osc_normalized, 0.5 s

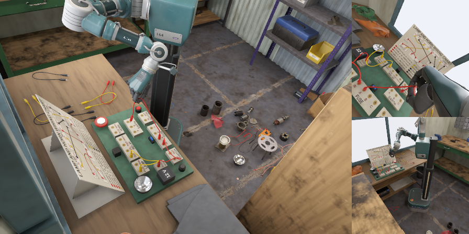R 449 -13 1001, 0 0 -100, 88 -48 0, 0, tips 17 42 107, 20 51 108, 6 45 63, -10 43 56, -22 42 51. Base. Camera 1211 182 1791, -67 -3 -74, -19 97 14

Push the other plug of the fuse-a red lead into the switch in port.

[-0.018, -0.016, 0.072, 0.001, -0.004, 0.042, 1.00, 0.000, 0.000, 0.000, 0.000, 0.000, 0.000, 0.000, 0.000, 0.000, 0.000, 0.000, 0.000, 0.000, 0.000, 0.000, 0.000, 0.000, 0.000]
